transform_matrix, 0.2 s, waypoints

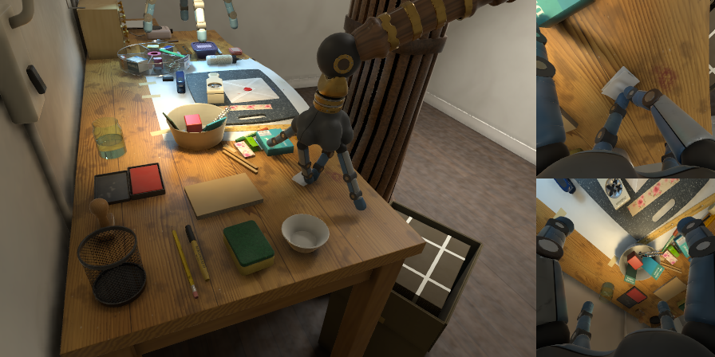R 582 73 277, 0 0 -100, 0 100 0, 195, tips 0 -110 179, 109 0 179, 0 109 179, -109 0 179. L 399 452 21, 3 -6 -100, -93 -36 -1, 0, tips 0 9 181, 143 0 161, -1 -5 181, -140 0 163. Camera 754 1012 489, -32 -74 -60, -93 36 5
right matrix: -1.000 0.001 -0.002 0.582 0.001 1.000 -0.002 0.073 0.002 -0.002 -1.000 0.277; gripper: 0.195; thumb: 0.000 -0.110 0.179; index: 0.109 0.000 0.179; middle: 0.000 0.109 0.179; ring: -0.109 0.000 0.179
left matrix: 0.358 -0.933 0.032 0.399 -0.931 -0.360 -0.061 0.452 0.068 -0.008 -0.998 0.021; gripper: 0.000; thumb: 0.000 0.009 0.181; index: 0.143 0.000 0.161; middle: -0.001 -0.005 0.181; ring: -0.140 0.000 0.163

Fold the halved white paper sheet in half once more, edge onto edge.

right matrix: -1.000 0.001 -0.002 0.583 0.001 1.000 -0.001 0.073 0.002 -0.001 -1.000 0.277
left matrix: 0.359 -0.933 0.027 0.398 -0.931 -0.360 -0.064 0.451 0.070 -0.002 -0.998 0.013; thumb: 0.000 0.004 0.178; index: 0.144 0.000 0.160; middle: 0.000 -0.001 0.179; ring: -0.144 0.000 0.159
